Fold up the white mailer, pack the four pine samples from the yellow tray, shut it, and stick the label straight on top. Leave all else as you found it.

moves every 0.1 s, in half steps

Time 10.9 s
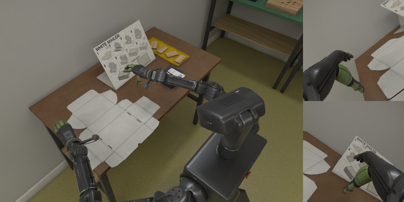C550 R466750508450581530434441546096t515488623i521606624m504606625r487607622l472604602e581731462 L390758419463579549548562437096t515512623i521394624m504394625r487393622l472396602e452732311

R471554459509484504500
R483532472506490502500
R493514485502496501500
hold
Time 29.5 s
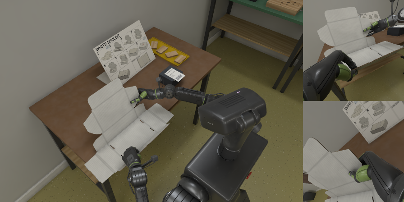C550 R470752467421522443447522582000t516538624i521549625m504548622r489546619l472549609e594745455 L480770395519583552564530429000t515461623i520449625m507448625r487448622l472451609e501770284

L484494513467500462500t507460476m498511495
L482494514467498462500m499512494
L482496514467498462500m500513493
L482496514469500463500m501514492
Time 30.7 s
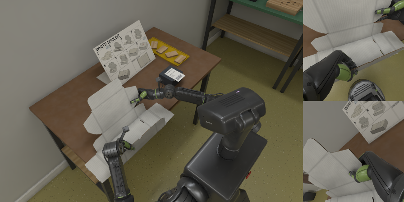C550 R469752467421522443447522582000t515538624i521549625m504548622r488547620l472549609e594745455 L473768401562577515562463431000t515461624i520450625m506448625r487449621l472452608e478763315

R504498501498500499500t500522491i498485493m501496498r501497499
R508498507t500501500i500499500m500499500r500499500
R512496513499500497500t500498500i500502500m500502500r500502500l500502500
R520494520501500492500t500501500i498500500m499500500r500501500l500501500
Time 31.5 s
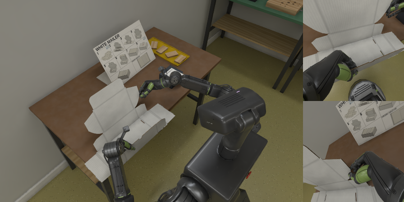C550 R483750478433544440447529580012t515530624i521557627m503557623r487556621l471559610e600735462 L473768401562577514562463431000t515461624i520449625m506448625r487449621l473452608e478763315

R546492485536458490500t500484500i499529495m500519502r500521501l501521500
R538494467541450498500t500497500i500508499m501507501r500507500l501506499
R535494458542448503500t500487501i500512501m501517501r500511500l500515500 Lm499511494
R534492455542448503500t500494500i500501502m500508501r500508500l500508500
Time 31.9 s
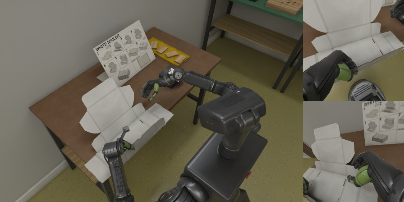C550 R493750471457563436421508561040t515519624i521576625m504573625r487571622l472575610e604732463 L473768401562577515562463431000t515461624i520449625m505449625r487449621l472452608e478763315

R533492453542448503500t500483500i500513501m500519501r501514501l500518500
R529492451542450503500t500497500i500502500m500504500r500507500l501506500 Lm501512493
R524494443541460498500t500488500i500512500m500513500r500515500l501509499
R515496427542472490500t500498500i500503500m500503500r500506499l501502499
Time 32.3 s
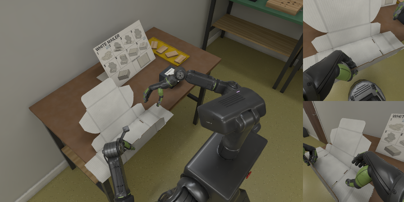C550 R499750461477582448406494533062t515508625i521585626m504585626r487585622l473587610e606730463 L473768401562577515562463431000t515461624i520449625m507449625r487449621l473452608e478763315

R502502409544490480500t500486500i500515500m500515500r500516500l500511497 Lm498510495
R492504397546504475500t500496500i500505500m500504500r500505500l500504499
R487506393546512475500t500486499i500514499m500514499r500512500l499513495
R485510394546514475500t500493500i500506500m500506500r500506499l500506497 Lm500512494
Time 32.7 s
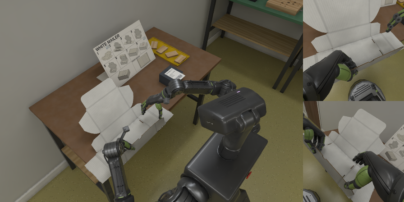C550 R498752440493598479406500535085t515497625i521598626m504597626r487597622l472597606e597727465 L473768401562577515562463431000t515461624i520449625m504449625r487449621l472452608e478763315

R480524405540512479500t500488498i500511498m500512499r500510500l500510495
R478542421532510484500i500506499m500507500r500508500
R482568446519506490500l499506497
R485586471m500502500e481536478
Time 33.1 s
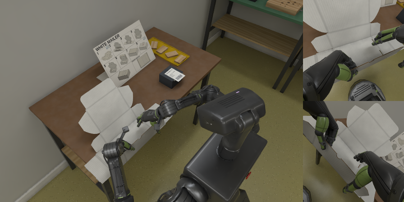C550 R494761427502600498409502541096t515489623i521606624m504606625r487606622l472604603e577732461 L473768401562577515562463431000t515461624i520449625m504449625r487449621l472453608e478763315

R491588490
R497578501
R501560503
R501542503 Lt505468484i500514493m501509495r501503499l500501500
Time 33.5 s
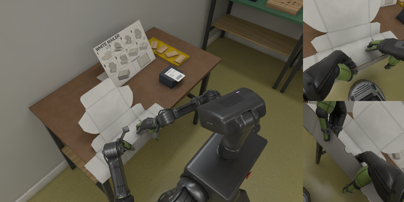C550 R493778426501600499409501540096t515488623i521606624m504604624r487607622l472604602e579739458 L473769401562577515562463431000t515461624i520449625m504449625r487449621l472452608e478763315

R504528500 Lt502488496i500505498m501503498r500501500
R504526500m500503501 Lt500501500i499499500m500499500r500499500l500499500
Rm501503502 Lt500503500i499497500m500497500r500497500l501499499
Rm501504502 Lt500504499i500495500m499495500r500495500l502499499
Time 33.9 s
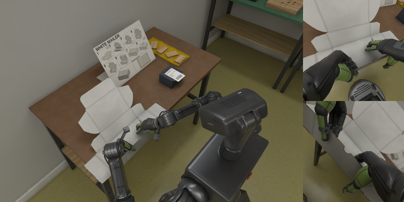C550 R492778426498600501409498541096t515488623i521606624m504605624r487607622l472604602e580740457 L473768401562577515562463431004t514466624i521448625m504447625r487447622l473451608e478763315

Lt501514499i500482500m500483499r500481500l499473501
Rm501504502 Lt501523499i500476501m500481500r500476500l499469501
Rm501503503 Lt502524499l499477501
Lt501514500m501489501l501489499
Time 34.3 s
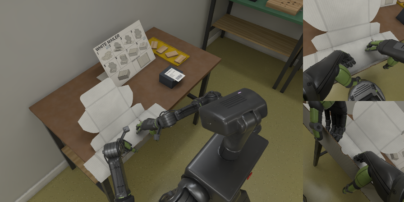C550 R492778426497600501409497541096t515488623i521606624m504606625r487607622l472604602e580740457 L473768401562577515562463431048t516489623i521425626m503428625r487424622l472423609e478763315

Lt500500501l501496500
Rm501503502 L497496501t499494501
L496468500t499493501
R504524501 L489438500t500497500i500498500m500498500r501499500l500499500e470474517
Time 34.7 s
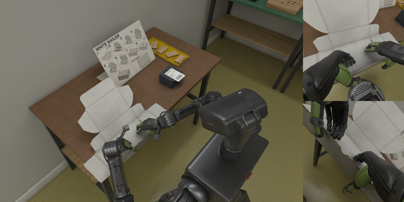C550 R493778426497600501409497541096t515488623i521606624m504606626r487607622l472604602e580740457 L473763401562577515562463431047t515485624i521423626m504423626r487422622l473420609e477762316

L469432492505502508500e463470503
L448442485513502516500t500502500i500497500m500497500r500497500l500498500e468476484
Rm502503501 L433458475522504521500r500498500l500498500
Rm502503500 L421468470525504524500t500504500i500497500m500497500r500497500l500497500
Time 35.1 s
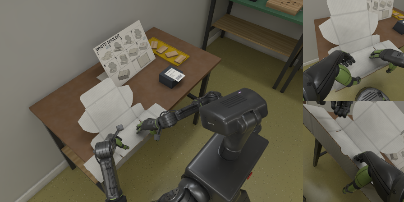C550 R493778426497600501409497541096t515488623i521606624m504607626r487607622l472604602e581740457 L463753398554581522565477427050t515486624i521420626m504420626r487420622l473418609e470757313

Rt500501500 L418476469524504526500
Rt500502500 L423478473524502526500t500502500r500498500l500498500
Rt500503500 L451486484515502516500
Rt500504501m502502501 L482496496
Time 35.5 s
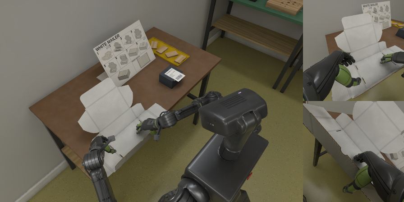C550 R493778426497600501409497541096t516490623i521606624m504607625r487607622l472604602e581740457 L448748392540585534565500424055t515488624i521418626m504419626r488418622l473415609e469756304

hold
hold
hold
hold
L498502506
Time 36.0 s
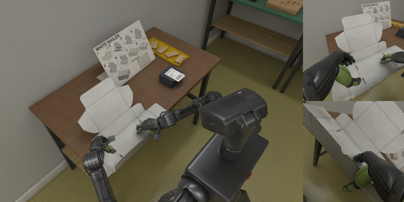C550 R493778426497600501409497541096t516492624i521606624m504607625r487607622l472604602e581740457 L448748393540585534565500424055t515488624i521418626m504419626r488418622l473415609e469756304

hold
L497502503
Rm501501501
hold
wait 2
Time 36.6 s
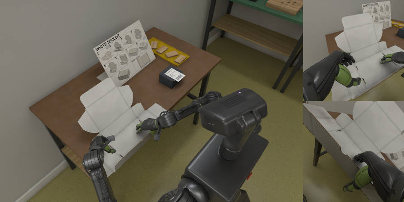C550 R493778426497600501409497541096t516492624i521606624m504607625r487607622l472604602e581740457 L448749393540585534565500424055t515488624i521418626m504419626r488418622l473415609e469756305

Rm502501502 Le497496492
Le482478470
Le467460451
Le464450448
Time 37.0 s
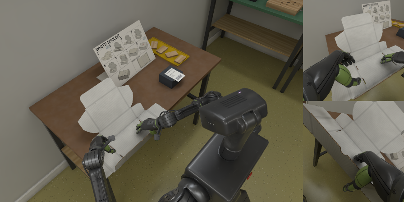C550 R493778426497600501409497541096t516492624i521606624m504607625r487607622l472604602e581740457 L448749393540585534565500424055t515488624i521418626m504419626r488418622l473415609e465751299

Le467448451
Le469444456
Le472444462
Le475444465
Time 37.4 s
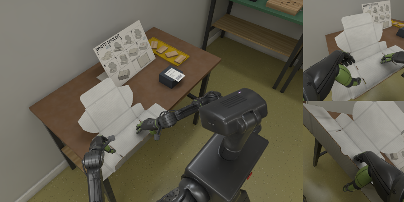C550 R493778426497600501409497541096t516492624i521606624m504607625r487607622l472604602e581740457 L448749393540585534565500424055t515488624i521418626m504419626r488418622l473415609e458739290

Le477446470
hold
Le495486492
hold
